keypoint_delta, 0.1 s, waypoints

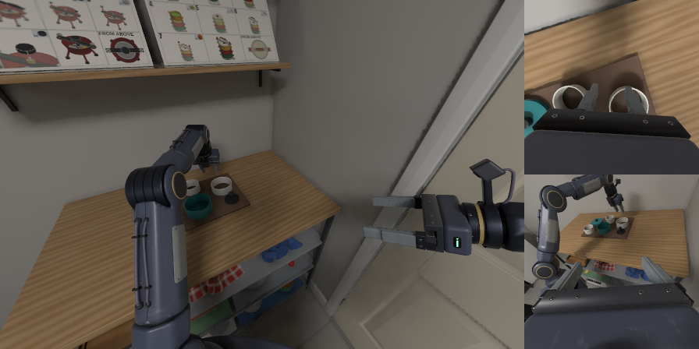R 234 280 242, -75 43 50, 60 14 79, 110. L -242 462 671, -4 94 35, 99 0 11, 48. Base. Camera 562, 0 59 81, 100 0 0

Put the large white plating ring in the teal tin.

R500500500 L510500490 B500500499
